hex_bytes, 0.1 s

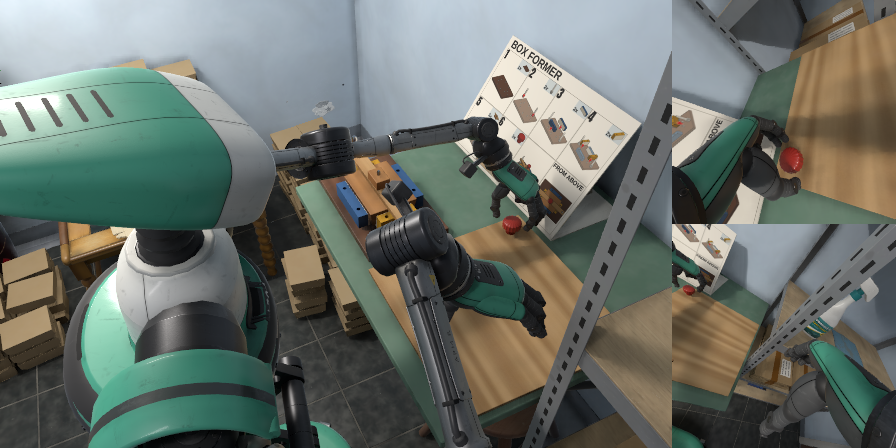R 137 602 409, 0 100 0, 98 0 20, 96, tips 15 -12 123, 21 106 124, 4 106 125, -13 107 122, -28 104 102. L 321 892 873, -1 100 0, -85 0 53, 56, tips 15 -12 124, 24 -82 125, 7 -82 125, -10 -40 66, -21 -39 59. Base. Camera 1743, -6 71 70, 100 8 0

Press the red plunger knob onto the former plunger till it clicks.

80080080080080080000080080080080080080080080080080080080080080080080380581E8008008006A4800800800800800800800800800800800800800800800800800800
